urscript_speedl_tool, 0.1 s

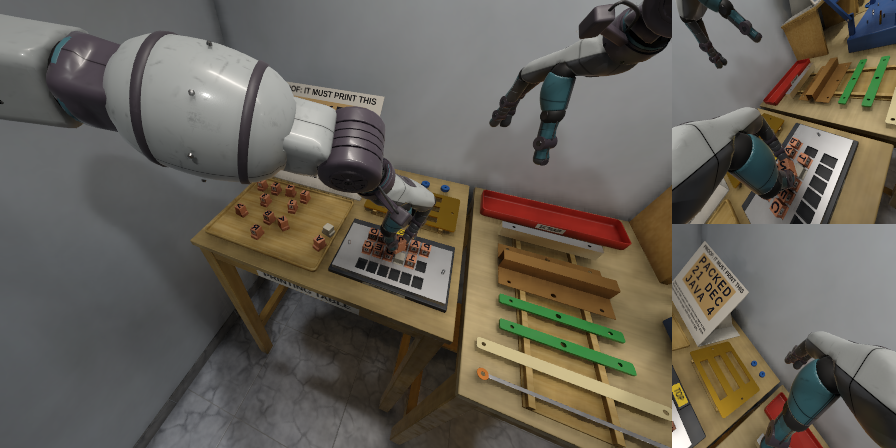R 342 232 458, 0 100 0, -5 0 100, 119, tips 21 -14 152, 30 130 154, 6 130 154. L 128 397 343, 0 100 -1, -83 0 -56, 5, tips 22 -40 153, 24 -75 155, 9 -56 78. Base. Head -3 46. Camera 484, 0 72 70, 100 0 0

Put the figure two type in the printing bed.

speedl(in_tool([0.000, 0.000, 0.000, 0.00, 0.00, 0.00]), a=5) # right
rq_move(0) # right
set_thumb([0.000, 0.000, 0.000]) # right
set_index([0.000, 0.000, 0.000]) # right
set_middle([0.000, 0.000, 0.000]) # right
speedl(in_tool([0.052, -0.025, -0.005, 0.10, -0.03, -0.79]), a=5) # left
rq_move(255) # left
set_thumb([0.000, 0.000, 0.000]) # left
set_index([0.000, 0.000, 0.000]) # left
set_middle([0.000, 0.000, 0.000]) # left
set_base([0.000, 0.000, 0.00])
set_head([0.00, 0.00])
